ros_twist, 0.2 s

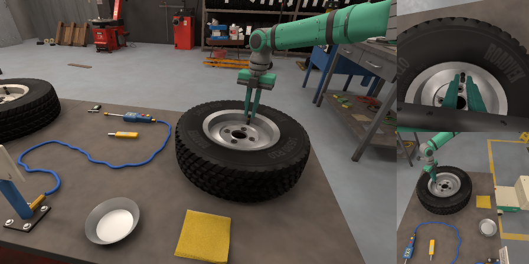R 773 296 151, 0 0 -100, -30 -95 0, 17. Camera 16 371 535, 82 15 -55, 19 -98 2

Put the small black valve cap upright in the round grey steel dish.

twist: {linear: {x: 0.000, y: 0.000, z: 0.000}, angular: {x: 0.00, y: 0.00, z: 0.00}}
gripper: {position: 0.001}
